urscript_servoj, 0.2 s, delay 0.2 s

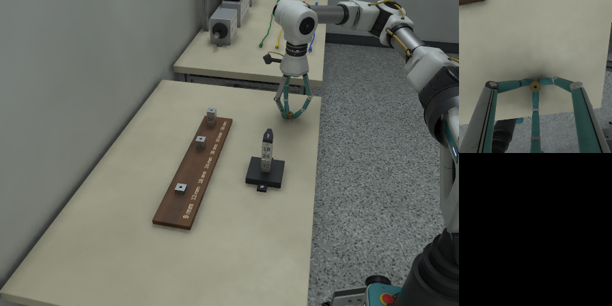R joints 128 73 -101 112 -80 98 -14, 478 -323 17, 0 0 -100, -62 -79 0, 21, tips 0 -16 200, 14 8 199, -15 9 200. Torso joints 178. Base. Camera 433 732 667, 17 -77 -61, -98 -22 0
servoj([2.2269, 1.2819, -1.7701, 1.9492, -1.3956, 1.7178, -0.2376])
rq_move(225)
set_thumb([0.000, -0.016, 0.200])
set_index([0.014, 0.008, 0.199])
set_middle([-0.015, 0.009, 0.200])
set_torso([0.178])
set_base([0.000, 0.000, 0.0000])

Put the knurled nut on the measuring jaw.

servoj([2.2564, 1.2019, -1.7191, 1.9260, -1.3327, 1.7702, -0.3101])
rq_move(250)
set_thumb([0.000, -0.005, 0.196])
set_index([0.000, 0.000, 0.194])
set_middle([-0.001, 0.000, 0.195])
set_base([0.000, 0.000, -0.0002])
